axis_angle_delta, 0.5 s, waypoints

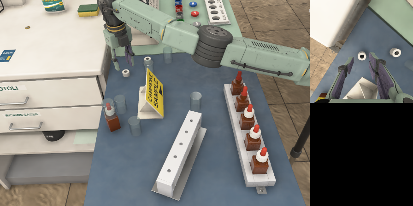R 862 -229 61, 0 0 -100, -82 -57 0, 42. Base. Camera 697 639 715, 5 -70 -71, -100 1 -8

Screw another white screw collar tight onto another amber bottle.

position: -0.4 -0.1 -3.6; rotation: -0.46 -0.48 -0.74 0.2
base: 0.0 0.0 0.0
